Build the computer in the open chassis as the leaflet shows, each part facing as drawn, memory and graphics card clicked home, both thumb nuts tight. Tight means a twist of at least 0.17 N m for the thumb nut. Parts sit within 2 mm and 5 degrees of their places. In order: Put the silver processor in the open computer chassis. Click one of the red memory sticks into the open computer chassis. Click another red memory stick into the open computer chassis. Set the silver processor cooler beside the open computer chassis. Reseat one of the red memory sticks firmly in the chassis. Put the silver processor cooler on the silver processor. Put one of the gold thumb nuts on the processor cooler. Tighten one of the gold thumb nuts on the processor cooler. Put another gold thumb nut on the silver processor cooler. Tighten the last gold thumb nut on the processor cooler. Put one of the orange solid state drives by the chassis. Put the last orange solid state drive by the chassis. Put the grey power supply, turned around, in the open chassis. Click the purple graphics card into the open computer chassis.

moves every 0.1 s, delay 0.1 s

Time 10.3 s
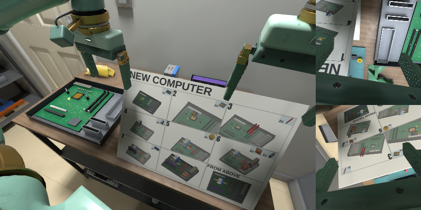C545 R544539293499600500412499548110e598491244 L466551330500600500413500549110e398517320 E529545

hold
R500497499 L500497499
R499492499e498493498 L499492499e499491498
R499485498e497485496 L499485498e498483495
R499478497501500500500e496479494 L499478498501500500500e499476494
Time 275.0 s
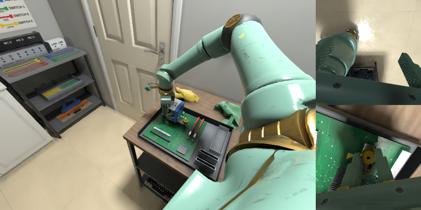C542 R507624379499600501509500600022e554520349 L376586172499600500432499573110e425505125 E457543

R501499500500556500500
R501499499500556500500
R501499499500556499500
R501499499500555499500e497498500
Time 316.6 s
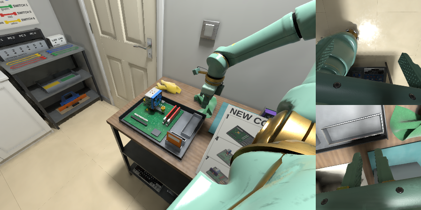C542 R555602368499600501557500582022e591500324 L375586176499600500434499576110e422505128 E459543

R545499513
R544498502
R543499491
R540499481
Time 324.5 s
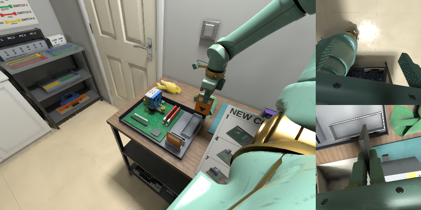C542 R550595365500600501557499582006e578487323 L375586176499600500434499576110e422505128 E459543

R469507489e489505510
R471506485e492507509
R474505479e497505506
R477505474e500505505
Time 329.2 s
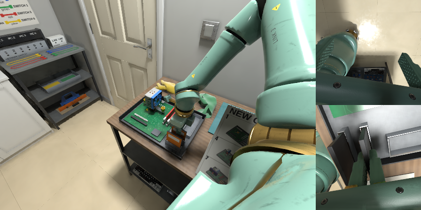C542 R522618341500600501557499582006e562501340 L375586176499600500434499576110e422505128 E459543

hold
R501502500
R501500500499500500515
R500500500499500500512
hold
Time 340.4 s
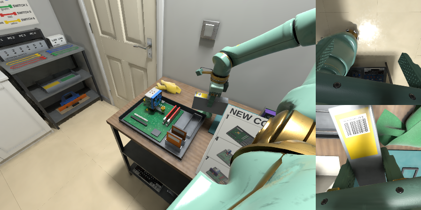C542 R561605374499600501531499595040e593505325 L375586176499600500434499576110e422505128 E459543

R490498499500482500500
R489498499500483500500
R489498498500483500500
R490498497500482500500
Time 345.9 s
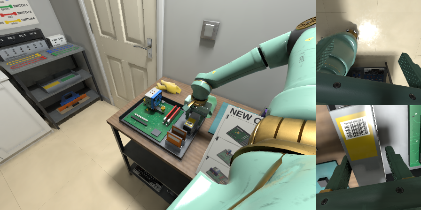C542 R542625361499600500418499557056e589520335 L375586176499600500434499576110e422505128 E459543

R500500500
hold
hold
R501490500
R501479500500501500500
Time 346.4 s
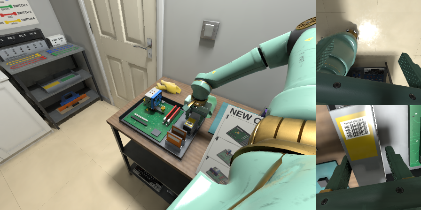C542 R542625361499600500418500557056e589520335 L375586176499600500434499576110e422505128 E459543

R503467502500505500500
R506463504500509500500
R511470508500513500500
R515482511500517500500
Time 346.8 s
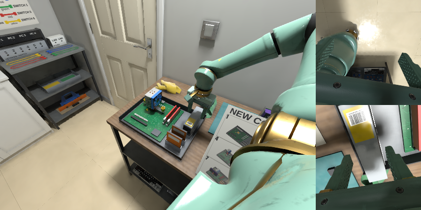C542 R544611363499600501423499564056e590511331 L375586176499600500434499576110e422505128 E459543

R518492513499520500500
R517496513499520500500
R517497513500520500500
R517497513500519499503
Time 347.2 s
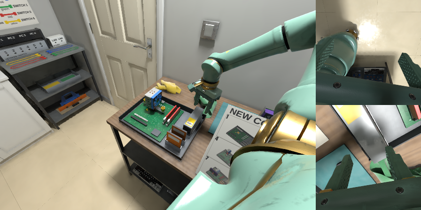C542 R551608368499600500444499583056e592508328 L375586176499600500434499576110e422505128 E459543

R517497513500520499500
R517498512500520500500
R517497512500519500500
R518496512500519500500
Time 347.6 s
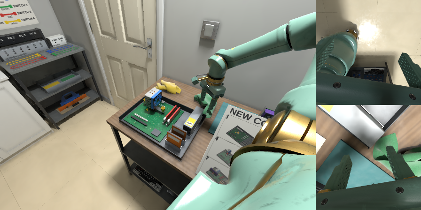C542 R558607374499600500470500596059e593508327 L375586176499600500434499576110e422505128 E459543

R517496512501519500500
R518497512500520500500
R520498511500520499500
R523499509500519499500
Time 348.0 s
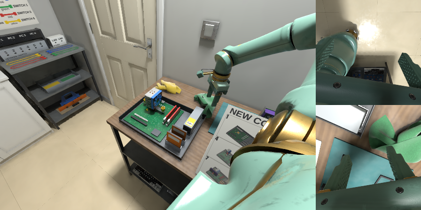C542 R565605379499600500499500600059e594509326 L375586176499600500434499576110e422505128 E459543

R529499505500519500500
R534500502500520500500
R537500500500519500500
R538500499500519500500
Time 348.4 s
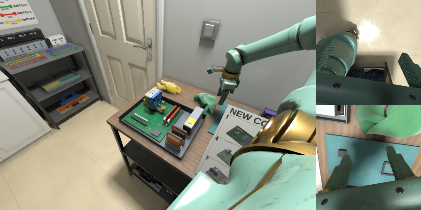C542 R578606381499600500527500596059e596509324 L375586176499600500434499576110e422505128 E459543

R539499499500519499500
R540499499500520499500
R539499499500520499500
R538499499500519500500
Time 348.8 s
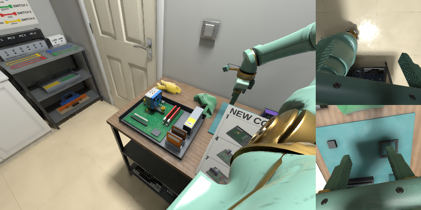C542 R595605381500600500553500585059e598508322 L375586176499600500434499576110e422505128 E459543

R538499499500519500500
R538500498500519500500
R538500494500519499500
R539501490500520499500
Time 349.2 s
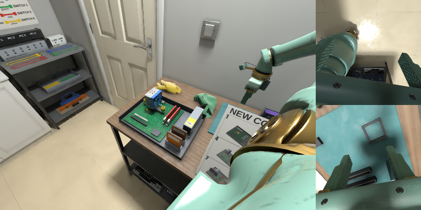C542 R611605380499600500575500567059e601510320 L375586176499600500434499576110e422505128 E459543

R540502485500520499500
R540504482500519500500
R540504481500519500500
R538505481500519500500
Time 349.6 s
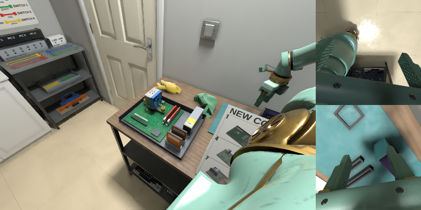C542 R628606374500600501590500543059e603511318 L375586176499600500434499576110e422505128 E459543

R531504484500516499500
R523502489500511499500
R512500494500506499500
R504500498
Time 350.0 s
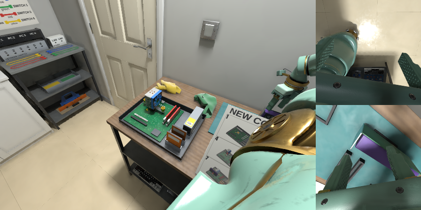C542 R640608368500600501597500523059e605514316 L375586176499600500434499576110e422505128 E459543

hold
hold
hold
R502500499500496500500
R503501498500492500500
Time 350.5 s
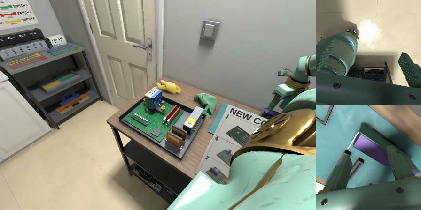C542 R640608368501600501597499523059e605514316 L375586176499600500434499576110e422505128 E459543

R505502497500488500500
R506502496500485500500
R507502496500483500500
R506502496500483500500
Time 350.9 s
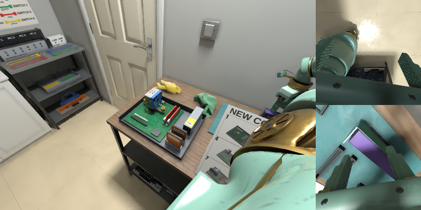C542 R642609367500600501591499541059e606515316 L375586176499600500434499576110e422505128 E459543

R507502496500483500500
R507501496500483500500
R506502496500483500500
R506502496500483500500
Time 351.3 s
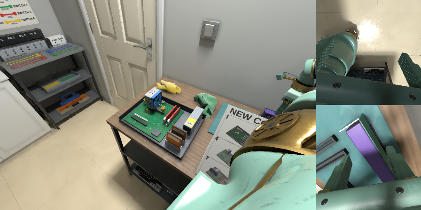C542 R644610365500600501578499562059e607517315 L375586176499600500434499576110e422505128 E459543

R506503496500483500500
R507504496500484500495
R505510497500487500500
R503516498500491500497
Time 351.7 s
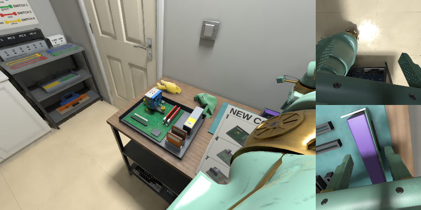C542 R647611363500600501561499579054e608519314 L375586176499600500434499576110e422505128 E459543

R501520499
R501521499
R501518500
R500513500
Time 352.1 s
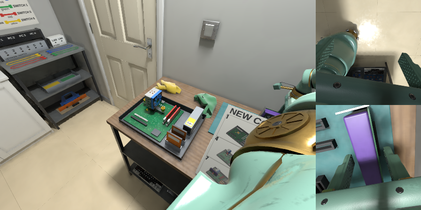C542 R647620363500600501557500582051e608524316 L375586176499600500434499576110e422505128 E459543

R500506500
R500502500500500500497
hold
hold
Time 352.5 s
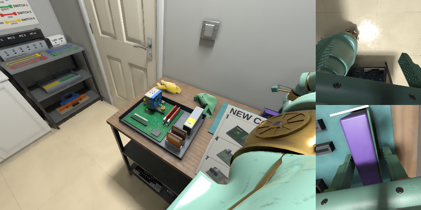C542 R647622363500600501557500582048e608527317 L375586176499600500434499576110e422505128 E459543

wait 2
R500500499500500500460
R500500499500500500460
R500500499500500500490
R500500499500500500490
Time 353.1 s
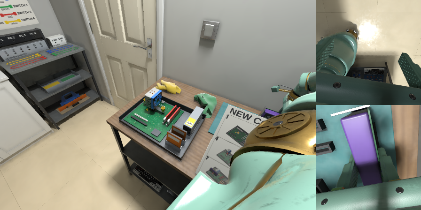C542 R647622363500600501557500582032e608527317 L375586176499600500434499576110e422505128 E459543

R500500499500500500490
hold
hold
hold
R500493500
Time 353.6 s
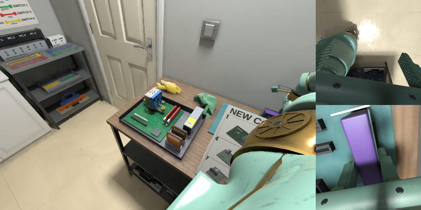C542 R647622363500600501557499582033e608527316 L375586176499600500434499576110e422505128 E459543

R500484500
R499474500
R496468500
R490468502
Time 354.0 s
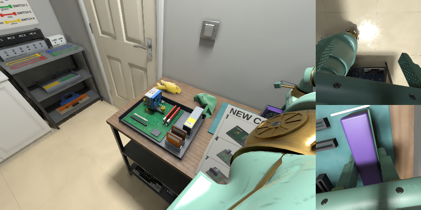C542 R647615363500600501557499582033e608523315 L375586176499600500434499576110e422505128 E459543

R483471504
R476476506
R473479507
R471481507
